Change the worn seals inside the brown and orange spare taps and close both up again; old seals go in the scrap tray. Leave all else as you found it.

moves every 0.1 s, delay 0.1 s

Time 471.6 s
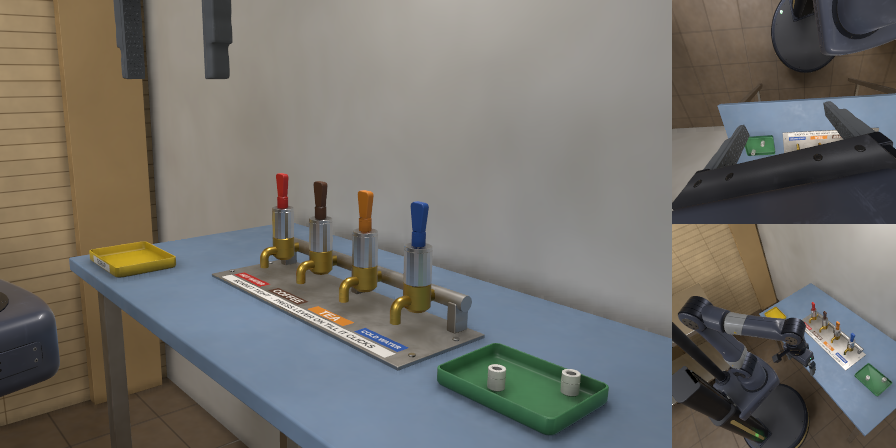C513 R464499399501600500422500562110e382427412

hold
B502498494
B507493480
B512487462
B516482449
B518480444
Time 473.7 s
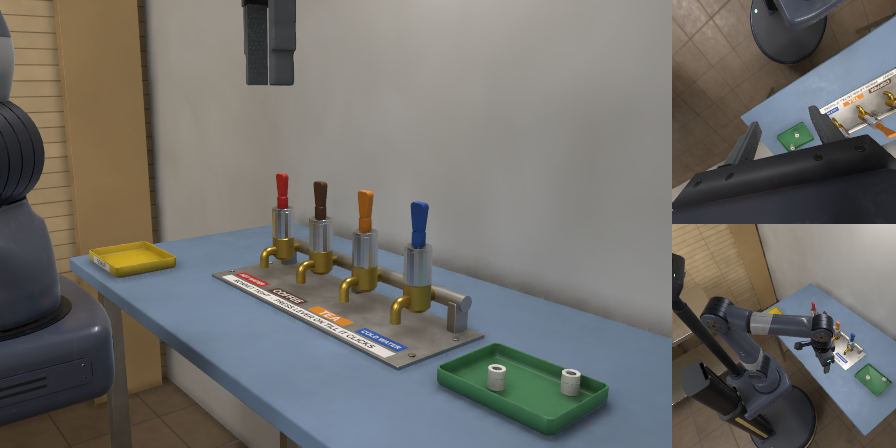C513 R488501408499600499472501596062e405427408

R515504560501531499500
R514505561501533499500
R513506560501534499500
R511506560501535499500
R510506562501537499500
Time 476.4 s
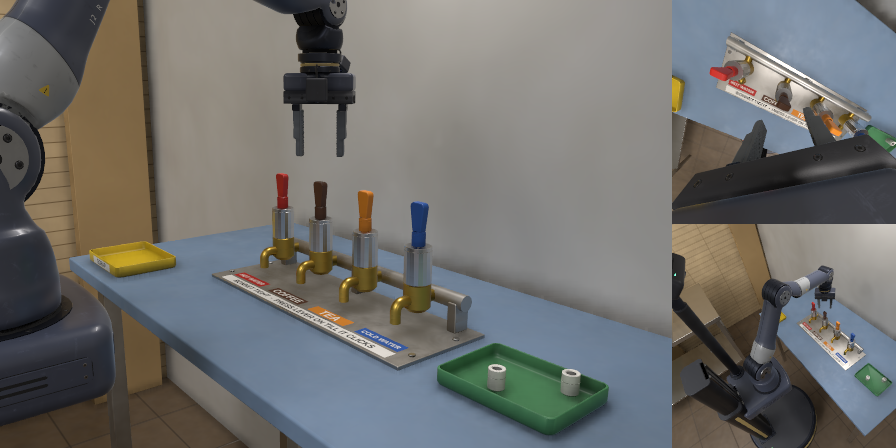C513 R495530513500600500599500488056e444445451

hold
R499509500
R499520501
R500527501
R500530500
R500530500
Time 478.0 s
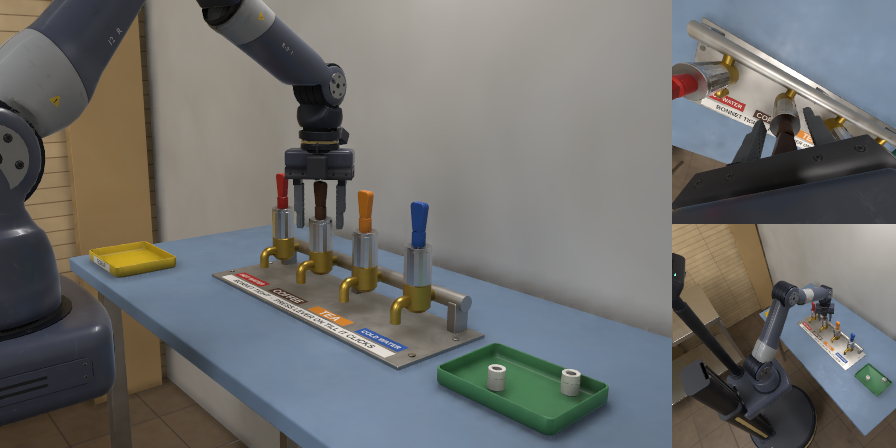C513 R495560514500600500599500488056e450454459

R500499499501500500460
R499499499501500500460
R499499499500500500462
hold
hold
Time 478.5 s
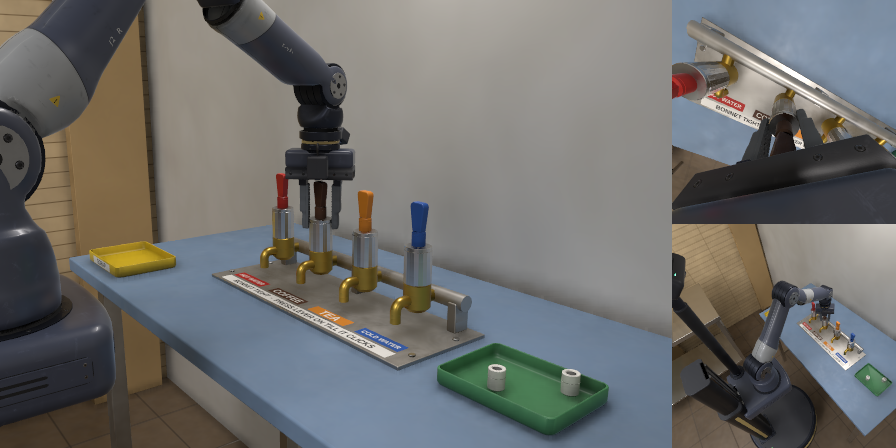C513 R495561513500600500599500488038e450454459

hold
R499499499500476500500
R499499499500453500500
R499499499500444500500
R499499499500444501500
R499499499500445501500
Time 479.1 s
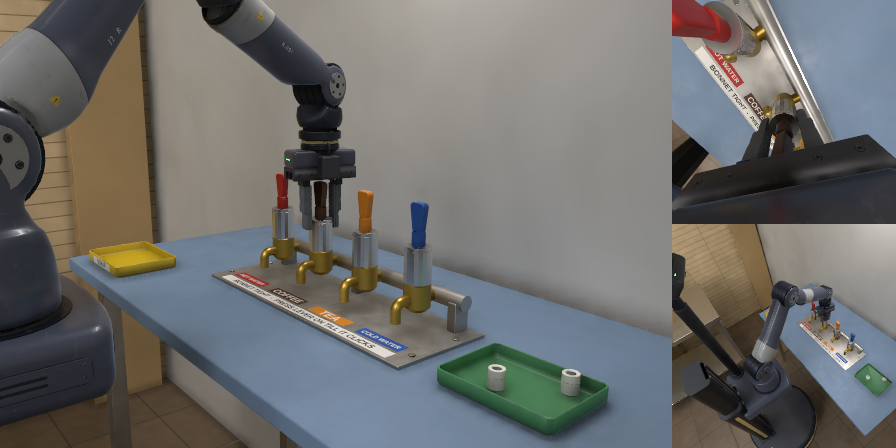C513 R495560513500600500579500561038e450454459

R499498499500445501500
R499498499500444501500
R499498499500445501500
R499498500500444501500
R499498500499444501500
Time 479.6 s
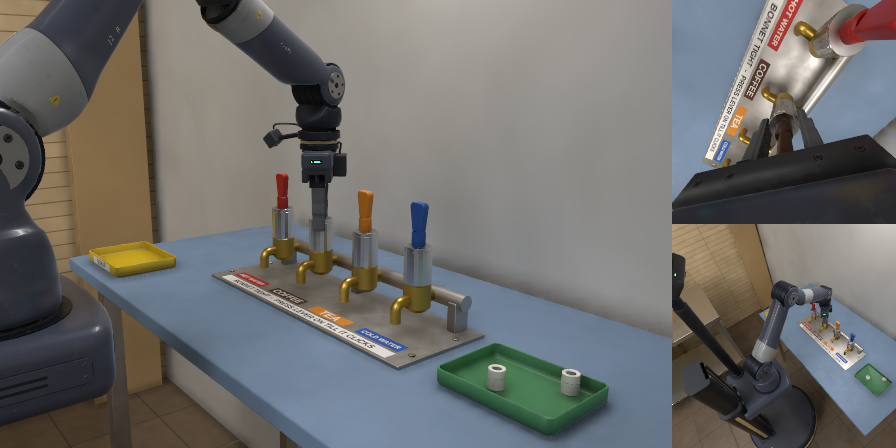C513 R495560513501600501485500599038e450454459

R499498500499445501500
R499498500499445501500
R499498500500444501500
R499498500500444501500
R499498500500445501500
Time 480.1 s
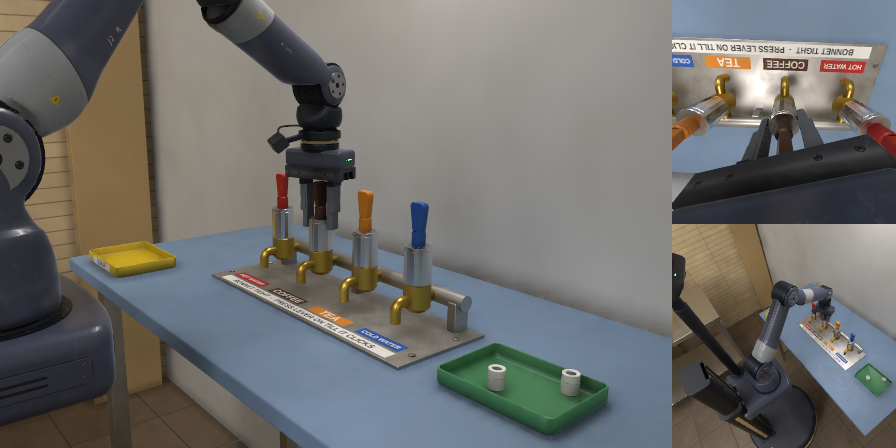C513 R495560513500600500407500536038e450454459

R499497500500444501500
R499497500500444501500
R499497500500445501500
R499497500500444501500
R498497500500444501500
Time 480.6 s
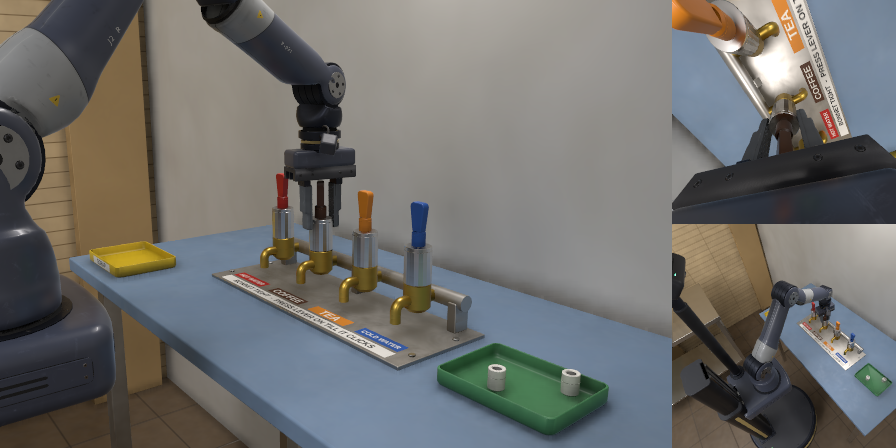C513 R495560513501600500424501435038e450454459

R498497500499445501500
R498497500499445501500
R498497500499445502500
R498497500499444502500
R498497500499444501500
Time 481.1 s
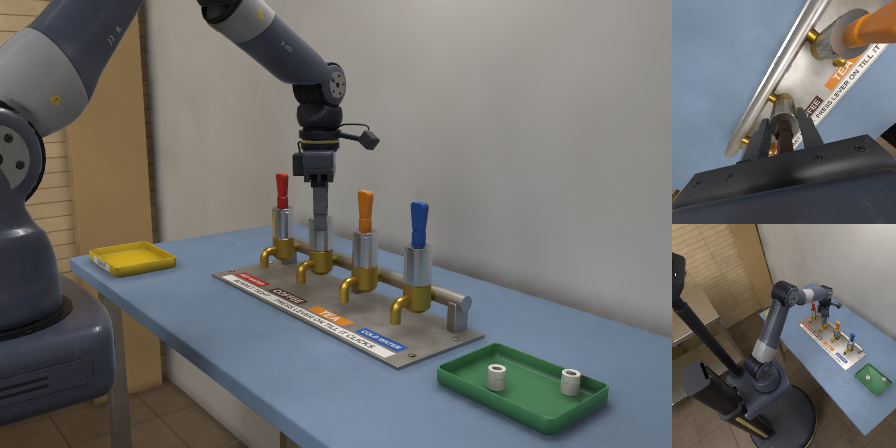C513 R495560513500600500518500402038e450454459

R498497500500448501500
R498497499500468501500
hold
hold
R498497499499500501500
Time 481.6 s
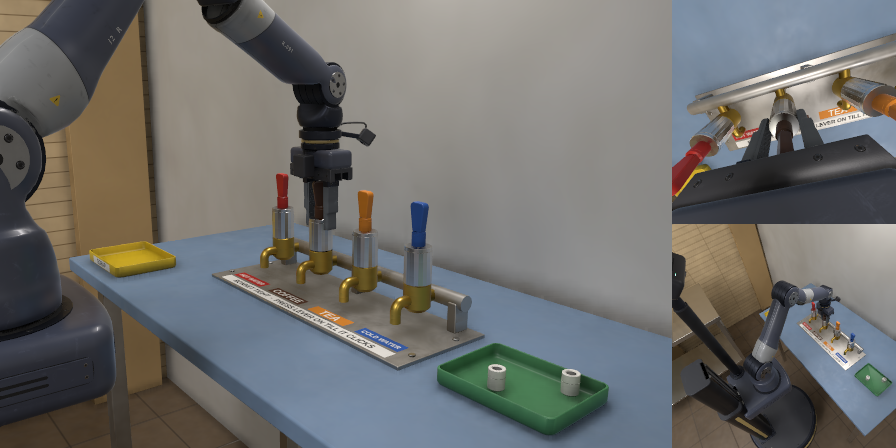C513 R495560513500600500563500422038e450454459

hold
hold
R499499499500500500500
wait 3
R500499499500500500500
hold
hold
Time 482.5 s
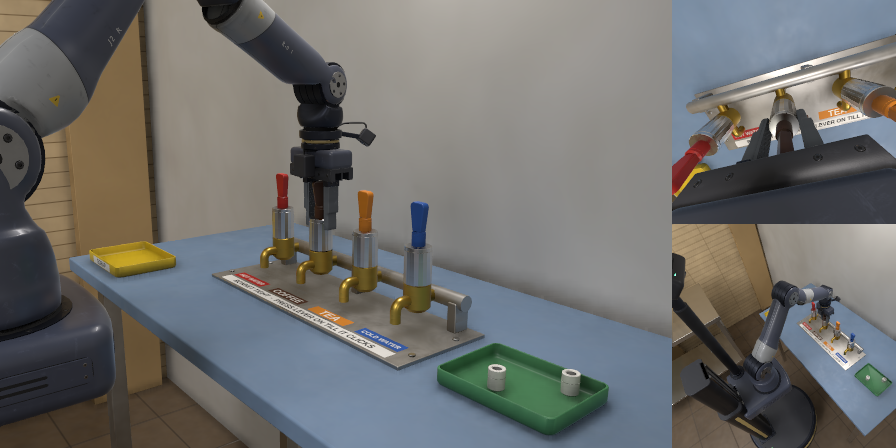C513 R495560513500600500564500423038e450454459

hold
R500499499500500500515
R500499499500500500509
hold
hold
R499499499500501500515
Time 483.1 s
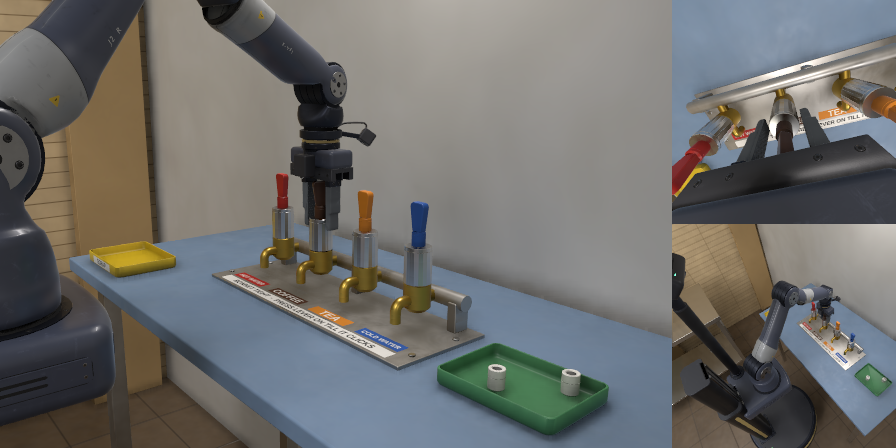C513 R495560513500600500564500423047e450454459

R499499499500517500500
R499498499500540500500
R499497499500554500500
R499498499500558499500
R499499499500558499500
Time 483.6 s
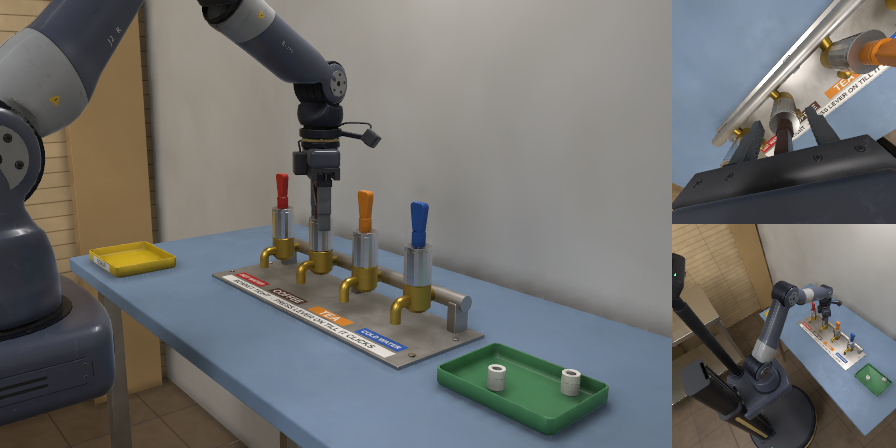C513 R495560513500600500495500400062e450454459

R500499499500557500500
R500499498500558500500
R500500498500558499500
R499500499500558499500
R499499499500558500500
